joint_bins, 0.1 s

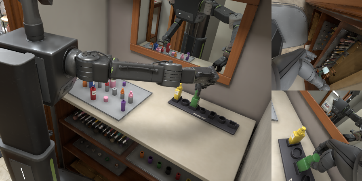R joints 89 76 -112 48 140 -46 -61, 500 -635 941, 4 -2 -100, 98 21 4, 18, tips 12 23 104, 20 54 104, 4 54 105, -9 36 47, -18 35 43. L joints -54 7 2 96 107 -50 55, 146 115 714, 64 -73 22, -5 25 97, 81, tips 13 10 103, 18 -89 104, 3 -90 105, -11 -90 102, -24 -88 86. Torso joints 747. Base. Camera -605 -594 1621, 80 23 -56, 32 -94 8

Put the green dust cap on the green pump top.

131 128 128 129 125 127 130 11 127 122 130 129 132 129 128 131 129 128 128 128 128 128 128 128 128 128 128 128 128 128 255 128 128 128 128 128 128 128 128 128 128 128 128 128 128 128 128 128 128 128
